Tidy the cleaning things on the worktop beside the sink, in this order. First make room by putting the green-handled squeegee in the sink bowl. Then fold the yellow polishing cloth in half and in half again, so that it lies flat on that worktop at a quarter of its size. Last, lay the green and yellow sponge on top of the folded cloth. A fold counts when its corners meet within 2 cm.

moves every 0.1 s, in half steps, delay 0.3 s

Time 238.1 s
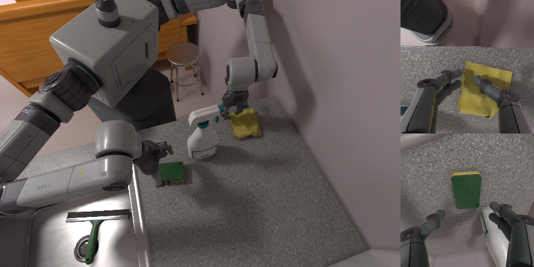C562 R475651298532595507490496599081t500450645i512549647m488548647e368618271 L533664357505600505597494523029t500524645i512478647m488478647e534595448

L498490491497540503500t500504500
L498488491497540503500
L498488489497540503500
L498490489497540503500
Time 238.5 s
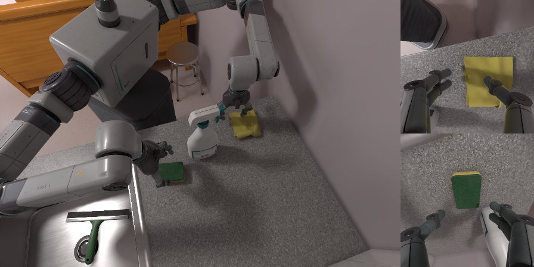C562 R475651298532595507490496599081t500450645i512549647m488548647e368618271 L533662355504600503600496496062t500540646i512461647m488462647e534597448

L498490489497540503500
L500492492498540501500
L498494491498540501500
L498494489497538503500
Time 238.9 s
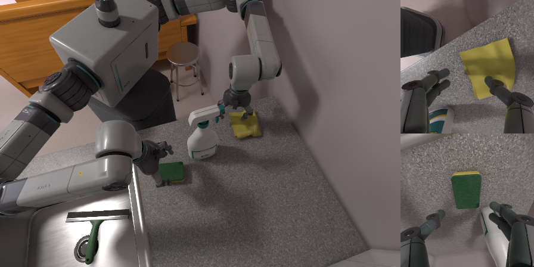C562 R475651298532595507490496599081t500450645i512549647m488548647e368618271 L533661352501600500595499468063t500541646i512460647m488461647e534599446

L498496489497538503500
L498500489497540503500
L500500490497540503500
L500498492497538503500
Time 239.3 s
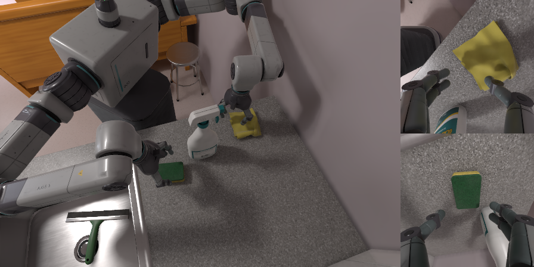C562 R475651298532595507490496599081t500450645i512549647m488548647e368618271 L533660349499600498582500443063t500541646i512460647m488461647e534601445

L498500491497540503500
L498500489497540503500
L498500489497538503500e496506483
L498498491497536503500
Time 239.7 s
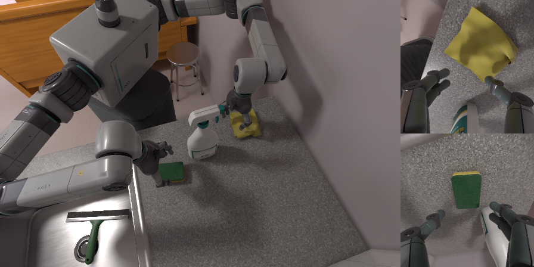C562 R475651298532595507490496599081t500450645i512549647m488548647e368618271 L533660347496600498563501422063t500541646i512460647m488461647e535603443

L497498493498532501500
L499500496498524501500
L499498498498514500500
hold
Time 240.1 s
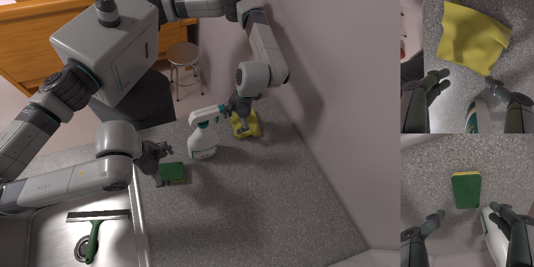C562 R475651298532595507490496599081t500450645i512549647m488548647e368618271 L532661344493600498539501408063t500541646i512460647m488461647e534604440

hold
L499498504
hold
hold
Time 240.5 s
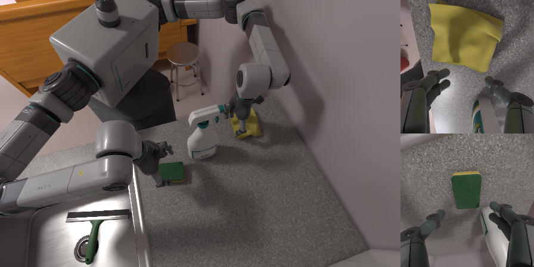C562 R475651298532595507490496599081t500450645i512549647m488548647e368618271 L532661343493600497531500405063t500541646i512460647m488461647e534604439

hold
L499498504
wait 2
L497504505499500504500
L496512509
L495518511499502506500
L496514509497502503500
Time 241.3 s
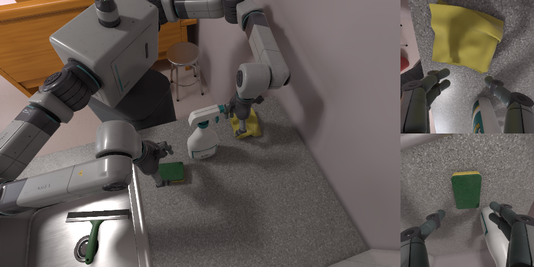C562 R475651298532595507490496599081t500450645i512549647m488548647e368618271 L532661344492600497531500405063t500541646i512460647m488461647e534605440

L496508507
hold
hold
hold
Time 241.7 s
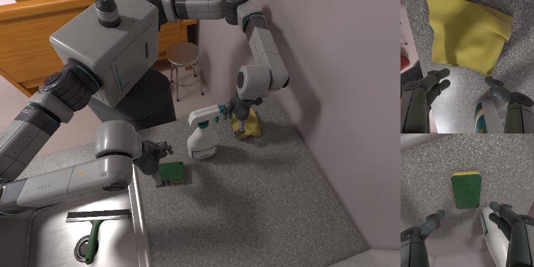C562 R475651298532595507490496599081t500450645i512549647m488548647e368618271 L532665345489599496530500405063t500541646i512460647m488461647e535607442

L498504501
L498510500
L498512500
L500510500
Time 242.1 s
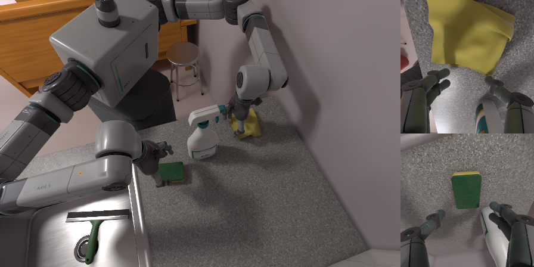C562 R475651298532595507490496599081t500450645i512549647m488548647e368618271 L531665345489599496530500405063t500541646i512460647m488461647e535607442

L500510502
L500510502
L500506502500500502500
L500504502
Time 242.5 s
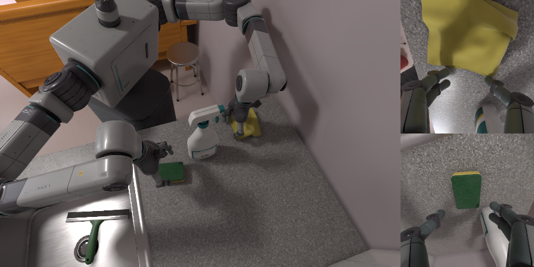C562 R475651298532595507490496599081t500450645i512549647m488548647e368618271 L531668344489599496530500405063t500541646i512460647m488461647e535608441

hold
hold
Lt500503500i500497500m500497500
L499500506502500500500t500508500i500490500m500492500
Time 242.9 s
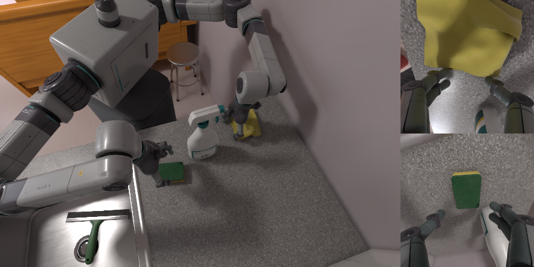C562 R475651298532595507490496599081t500450645i512549647m488548647e368618271 L531669344488599496530500405063t500541646i512460647m488461647e535610441

L498500508t500508500i500489500m500492500
L498500510i500488500
L498500510i500491500
L498500510
L496500509
hold
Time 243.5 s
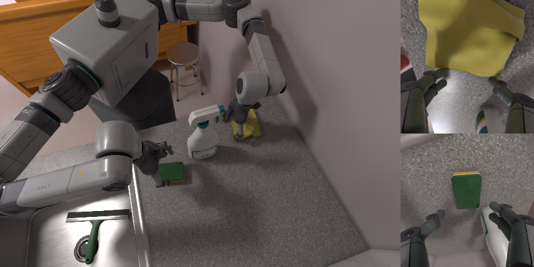C562 R475651298532595507490496599081t500450645i512549647m488548647e368618271 L531670345488599497530501405079t500549646i512451647m488453647e536610441

Li500498500
L499500504i500499500
Li500500499
Li500501500
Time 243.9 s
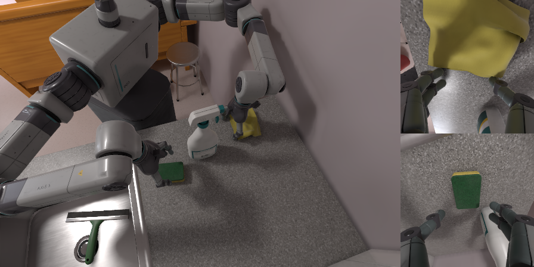C562 R475651298532595507490496599081t500450645i512549647m488548647e368618271 L531670346488599498530501405081t500549646i512449646m488453647e536610442

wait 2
L500498500502500500500t500495500i500507501m500506500
L501494496505498503500t500489500i500513501m500511500
L501494494505498503500m500511500
L501496494t500492500i500510500m500505500
L501498496502500500500m500504500
L500498498i500502500
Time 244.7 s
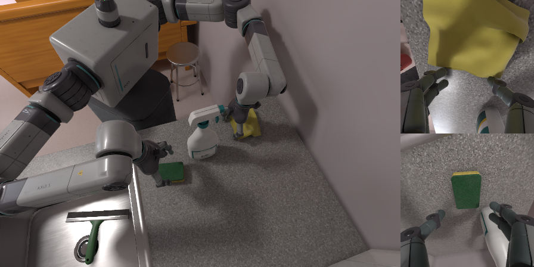C562 R475651298532595507490496599081t500450645i512549647m488548647e368618271 L531669345487599500531504405068t500543646i512457647m488459647e535610440

L503498497502502500500t500492499i500506499m500508499
L503498497t500487498i500510498m500512498
L503498497500504500500t500501500i500501500m500499500
L500496498500504500500t500505501i500497501
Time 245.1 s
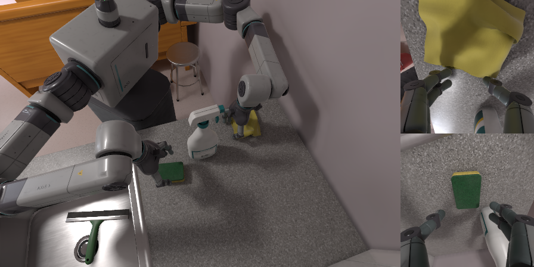C562 R475651298532595507490496599081t500450645i512549647m488548647e368618271 L532669344486599502531506405055t500536645i512464647m488465647e534610437

L500496500500504500500i500495501
Lt500505501i500497500
hold
Lt500503500
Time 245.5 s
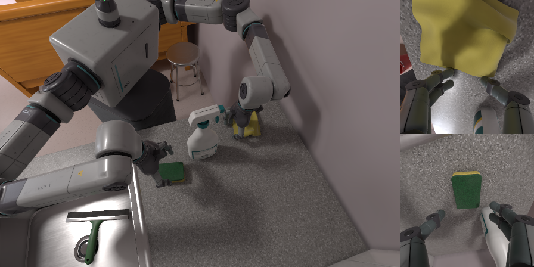C562 R475651298532595507490496599081t500450645i512549647m488548647e368618271 L532669343486599502528506404053t500535645i512466647m488466647e534610436

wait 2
L499498504
L499498506494500499500
L499498506490500498500
L499496506490500498500t500499500
L499494504492500498500
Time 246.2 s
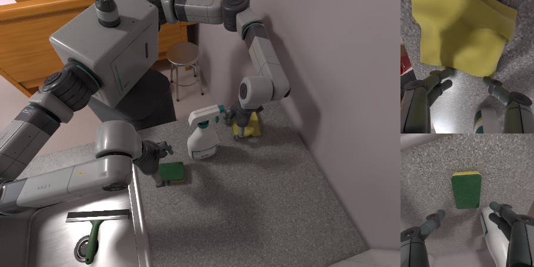C562 R475651298532595507490496599081t500450645i512549647m488548647e368618271 L532669343486599502528506404056t500538645i512464647m488465647e534610437

hold
L497496503
hold
hold
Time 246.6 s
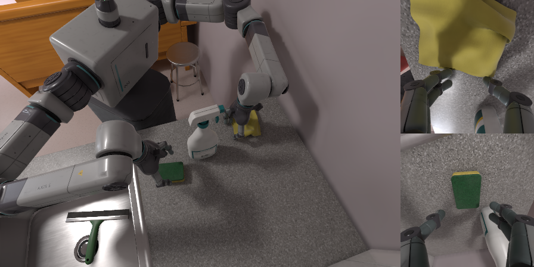C562 R475651298532595507490496599081t500450645i512549647m488548647e368618271 L532669343488599496528500404056t500538645i512465646m488465647e535610440

L499498504498500500500t500497500i500503500m500503500
L499498506497500497500i500502500
L498498508t500492499i500506499m500507499
L499498506500498500500t500487497i500510498m500510498
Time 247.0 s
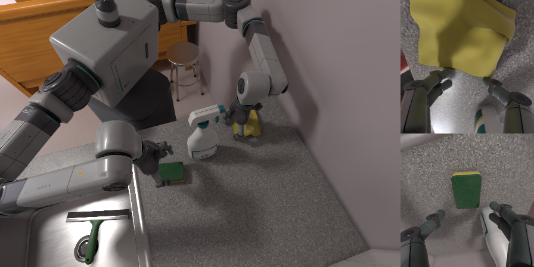C562 R475651298532595507490496599081t500450645i512549647m488548647e368618271 L532669343488599496528499404056t500537645i512465646m488465647e535610441

Lt500486497i500511498m500510498
L500500502504500501500t500492498i500508499m500507499
L500498502504500501500t500508502i500494501m500494501
Li500492502m500492502
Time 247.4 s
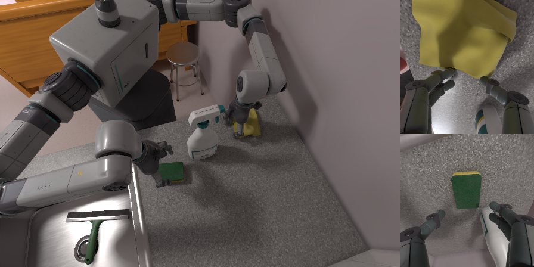C562 R475651298532595507490496599081t500450645i512549647m488548647e368618271 L532669344488599495529498404038t500527644i512472645m488473645e536610442

hold
hold
hold
L499496504508502502500
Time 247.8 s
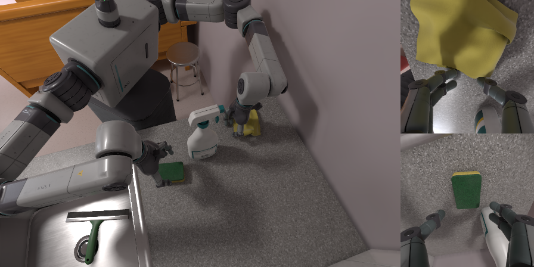C562 R475651298532595507490496599081t500450645i512549647m488548647e368618271 L532670344488599497529500404041t500529645i512471646m488472646e535610440

L499494504513502505500
L497496503511502505500
L499498504
hold
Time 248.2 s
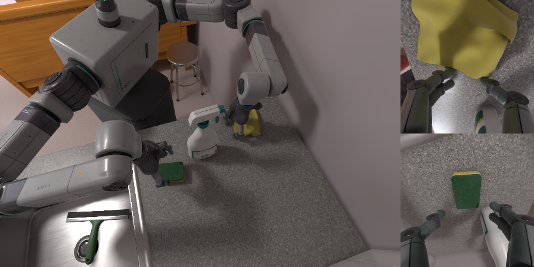C562 R475651298532595507490496599081t500450645i512549647m488548647e368618271 L532669344487599500528504404047t500532645i512469647m488468647e534610438

hold
L500496502498500500500t500505500i500495500m500495500
L500498498
L503498497499500498500
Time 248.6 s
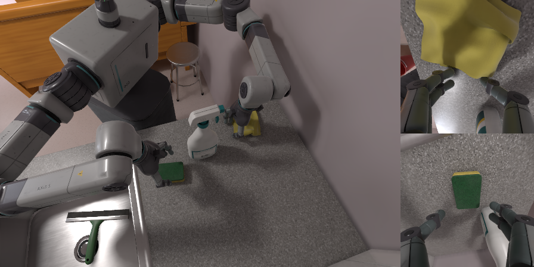C562 R475651298532595507490496599081t500450645i512549647m488548647e368618271 L532669344485599504527508404047t500533645i512468647m488468647e534610437

L501498496499500498500
hold
hold
hold
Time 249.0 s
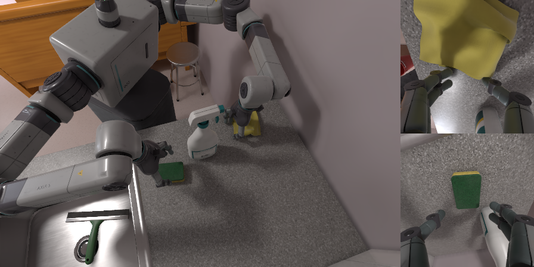C562 R475651298532595507490496599081t500450645i512549647m488548647e368618271 L532669343486599503527506404056t500537645i512464647m488464647e534610436

L499490504494500501500
L499484506488502499500
L499484506488502497500
L499486506490502498500
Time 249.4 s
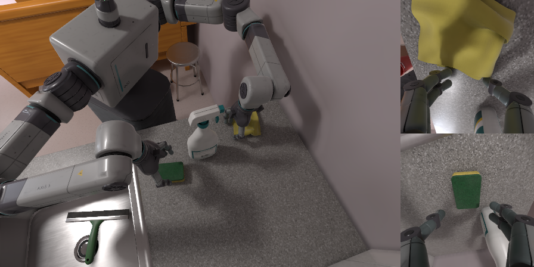C562 R475651298532595507490496599081t500450645i512549647m488548647e368618271 L532669343486599501527505404056t500537645i512464647m488464647e534610437

L499490504494502499500
hold
L500498502
hold
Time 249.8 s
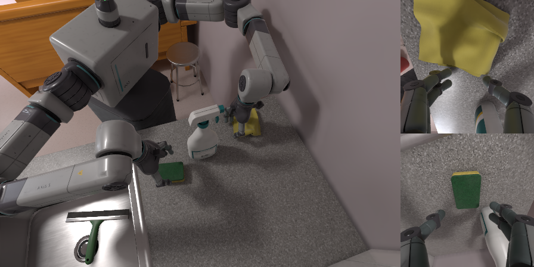C562 R475651298532595507490496599081t500450645i512549647m488548647e368618271 L532666344488599494526498403056t500537645i512464647m488464647e535609441

L497498503t500497500i500503500m500503500
L497498512500502500500t500498500i500501500m500501500
L498500518502504500500t500494499i500505499m500505499
L497500522t500497500i500503500m500503500
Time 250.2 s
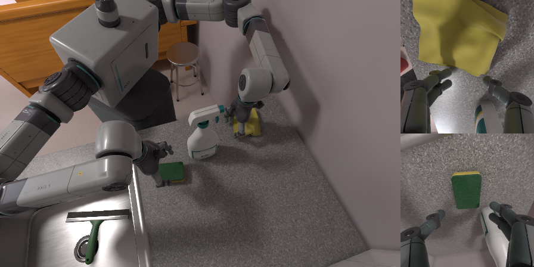C562 R475651298532595507490496599081t500450645i512549647m488548647e368618271 L533667343488599494526498403056t500537645i512464647m488464647e535609441

L495498519502502500500t500495500i500504500m500504500
Lt500500501i500501500m500501500
hold
hold
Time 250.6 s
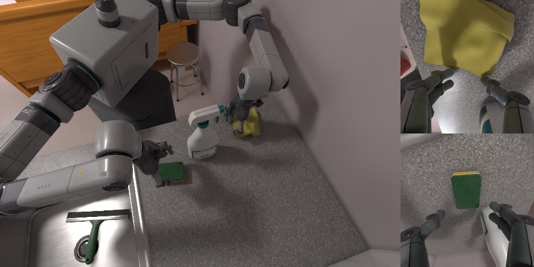C562 R475651298532595507490496599081t500450645i512549647m488548647e368618271 L532667347487599496524499403047t500532645i512468646m488468647e536609444

L500502502
L500508502502500500500
L500510502502502500500
L500508502
L501504502
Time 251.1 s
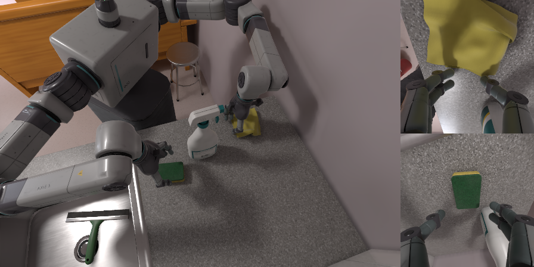C562 R475651298532595507490496599081t500450645i512549647m488548647e368618271 L532667347487599496524499403047t500533646i512468646m488468646e536610443

L500502502502500500500
hold
L497498503500500500500i500500501
L499498504
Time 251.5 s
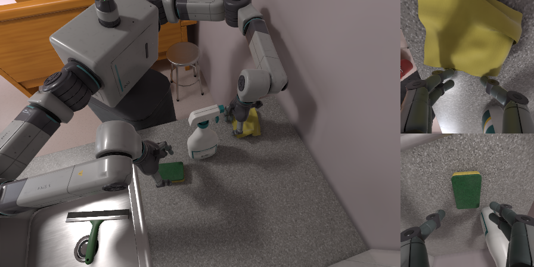C562 R475651298532595507490496599081t500450645i512549647m488548647e368618271 L532669347487599497523500403047t500533646i512468646m488468646e536610443

hold
hold
hold
L500500502
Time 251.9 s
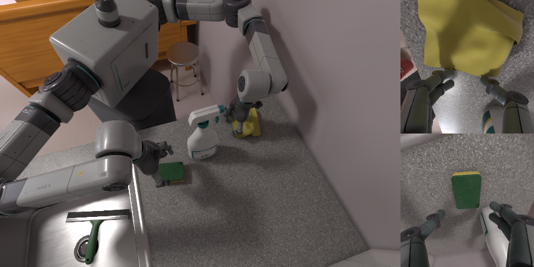C562 R475651298532595507490496599081t500450645i512549647m488548647e368618271 L532669347487599498523501403047t500533646i512469647m488468646e536610443

hold
hold
L499502504
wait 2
Lt500502500i500497500m500498500
L499500504t500507500i500491500m500493500
L498502508500500500500i500490500
L496500509t500506499i500489500
L495500511t500504499i500491500
L498500510
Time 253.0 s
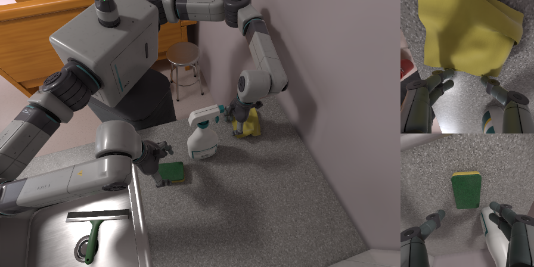C562 R475651298532595507490496599081t500450645i512549647m488548647e368618271 L532670347487599498523501403053t500536646i512466646m488465646e536610443

Lt500502500
L499500506t500500501i500497501
Lt500498500i500501501m500502500
L499500504t500493500i500505501m500505500
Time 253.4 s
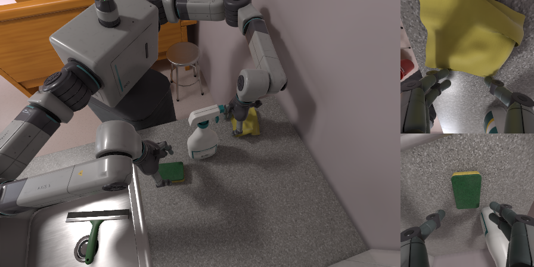C562 R475651298532595507490496599081t500450645i512549647m488548647e368618271 L532670348487599499523502403063t500540645i512459646m488462646e536610444

Lt500490499i500508500m500507499
Lm500507499
Li500507500
Li500505500m500503500
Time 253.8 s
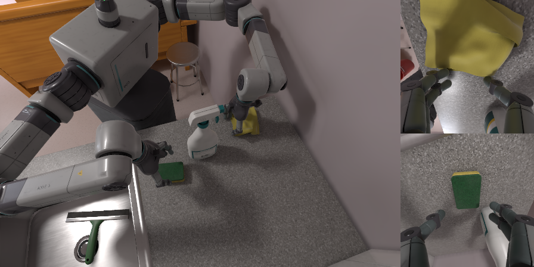C562 R475651298532595507490496599081t500450645i512549647m488548647e368618271 L532670349487599499523502403058t500537645i512459646m488464646e536610444

hold
Lt500500501m500501501
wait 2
L500502502500500500500
L500502502502500500500
hold
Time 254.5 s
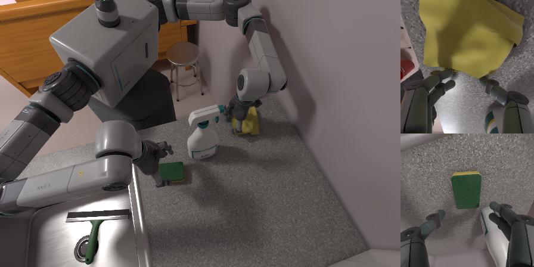C562 R475651298532595507490496599081t500450645i512549647m488548647e368618271 L532670349487599499523502403045t500531645i512466646m488470646e536610444

L499502504502500500500
L499502504
hold
hold
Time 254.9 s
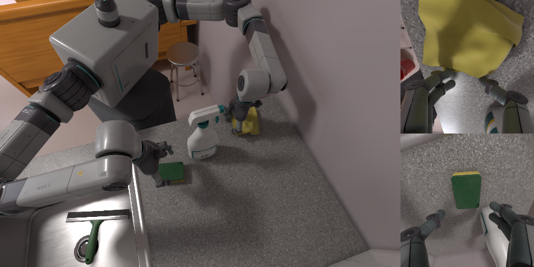C562 R475651298532595507490496599081t500450645i512549647m488548647e368618271 L532670349487599500523503403044t500530645i512467646m488471646e536610443

L499498504500500500500
hold
L500498502
hold
L499498504
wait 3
L500500502
L500502502t500503500i500498500m500497500
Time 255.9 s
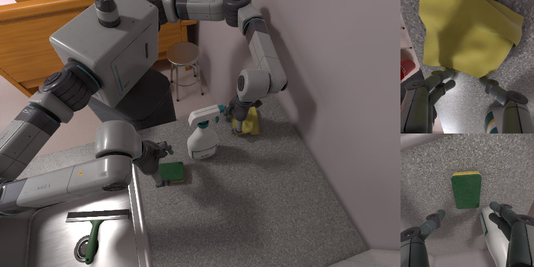C562 R475651298532595507490496599081t500450645i512549647m488548647e368618271 L532670348487599500523503403044t500531645i512468646m488471646e536610443

Lt500509501i500492501m500491501
L500502502t500514500i500489500m500486500
Lt500514500i500489500m500487500
L500502500500500500500t500512500i500491500
Lt500510500i500493500m500496500
Li500494500
L498502501
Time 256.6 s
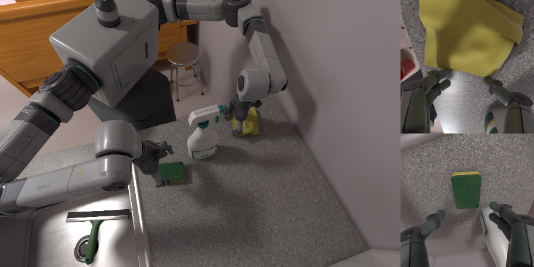C562 R475651298532595507490496599081t500450645i512549647m488548647e368618271 L532670348487599500523503403064t500541645i512459646m488459647e536610443

L498500501
L498494501t500502501i500499501m500501500
L498486501t500496501i500504501m500503500
L496478501t500490500i500508500m500506500
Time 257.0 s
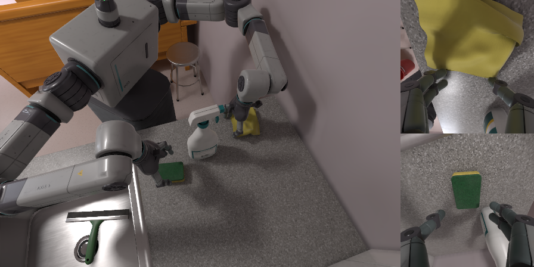C562 R475651298532595507490496599081t500450645i512549647m488548647e368618271 L532670348487599499523502403076t500548645i512454646m488455647e536610443

L492472500t500485499i500512499m500509499
L492470500t500501500i500499500m500498500
L494470501m500495500
L496480501
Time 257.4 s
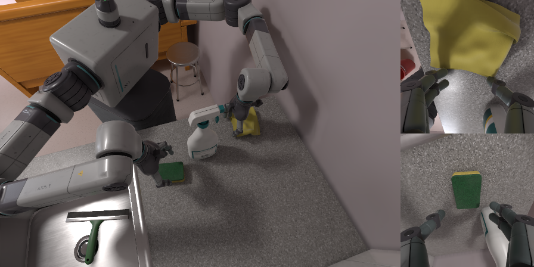C562 R475651298532595507490496599081t500450645i512549647m488548647e368618271 L531666348487599500523503403063t500540646i512460646m488461647e536609443

hold
hold
hold
L501498506498494500500t500498500i500502500m500503500
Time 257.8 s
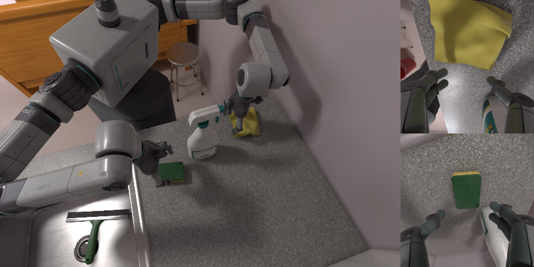C562 R475651298532595507490496599081t500450645i512549647m488548647e368618271 L530663347487599500523503403073t500546646i512456647m488456647e535607442

L503498507499488498500t500492500i500508500m500508500
L504498509499486496500t500489500i500512500m500511500
L504500509499486496500t500499500i500501500m500501500
L502502509497484495500t500495499i500505499m500505499
L503502507497484495500t500496500i500504500m500504500
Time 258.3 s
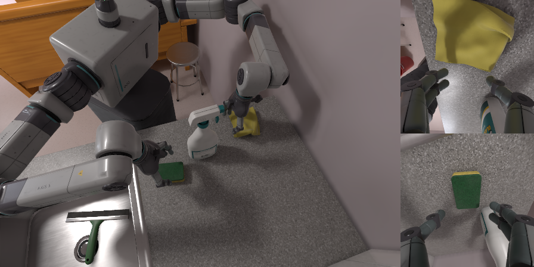C562 R475651298532595507490496599081t500450645i512549647m488548647e368618271 L531663348488599498529502404061t500539646i512462647m488462647e536607443

L504500507499484496500t500494499i500505499m500504500
L504500509499484496500t500499500i500501500m500501500
L504500509499484496500t500497500i500502500m500502500
L502500509499484496500t500499500i500501500m500501500
